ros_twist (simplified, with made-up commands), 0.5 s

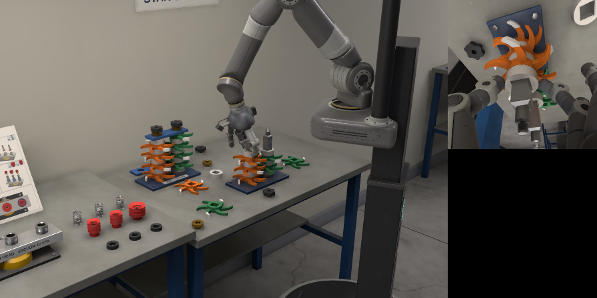R 411 49 152, -19 -25 -95, 73 -68 3, 51, tips 0 -39 176, 30 95 176, 0 35 178, -30 102 174. Base. Camera -224 1956 903, 34 -87 -35, -93 -36 1

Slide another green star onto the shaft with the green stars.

twist: {linear: {x: 0.017, y: 0.099, z: 0.070}, angular: {x: 0.01, y: -0.01, z: 0.15}}
gripper: {position: 0.062}
thumb: {thumb_x: 0.000, thumb_y: -0.006, thumb_z: 0.000}
index: {index_x: 0.000, index_y: 0.054, index_z: -0.032}
middle: {middle_x: 0.000, middle_y: 0.011, middle_z: 0.000}
ring: {ring_x: 0.000, ring_y: 0.035, ring_z: -0.026}
cmd_vel: {linear: {x: 0.000, y: 0.000}, angular: {z: 0.000}}
